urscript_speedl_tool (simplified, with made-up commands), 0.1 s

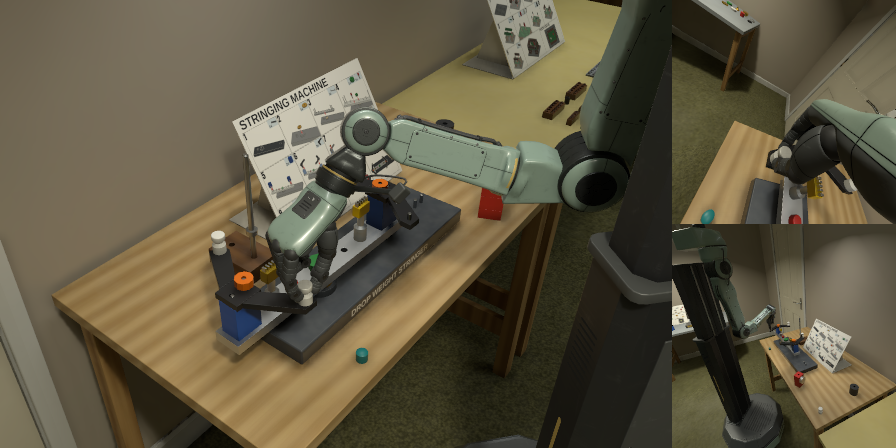R -44 702 784, -2 100 -4, -79 -4 -62, 3, tips 20 41 148, 21 72 149, 8 54 75, -14 51 67. Base. Camera 895, 0 59 81, 100 -1 0

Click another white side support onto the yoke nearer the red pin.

speedl(in_tool([0.000, 0.001, -0.005, 0.00, 0.00, 0.00]), a=5)
rq_move(255)
set_thumb([0.000, 0.000, 0.000])
set_index([0.000, 0.000, 0.000])
set_middle([0.000, 0.000, 0.000])
set_ring([0.000, 0.000, 0.000])
set_base([0.000, 0.000, 0.00])
